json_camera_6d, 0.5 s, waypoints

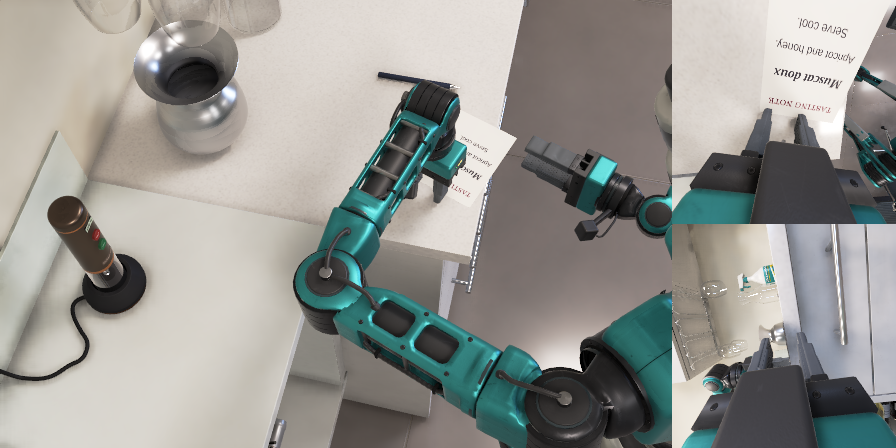R 310 -109 1455, -83 -47 30, 6 46 89, 36. L 141 -59 1426, 6 46 89, 83 47 -31, 35. Camera 2168, -6 -46 -89
{"right": {"position": [0.310, -0.109, 1.455], "rotation": [0.558, -0.753, 0.348, 0.062, 0.456, 0.888], "gripper": 0.036}, "left": {"position": [0.141, -0.059, 1.426], "rotation": [0.560, -0.751, 0.350, 0.826, 0.474, -0.305], "gripper": 0.035}}

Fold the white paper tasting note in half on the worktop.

{"right": {"position": [0.287, -0.123, 1.463], "rotation": [0.565, -0.749, 0.346, 0.062, 0.456, 0.888], "gripper": 0.024}, "left": {"position": [0.142, -0.058, 1.428], "rotation": [0.560, -0.751, 0.350, 0.826, 0.475, -0.305], "gripper": 0.035}}
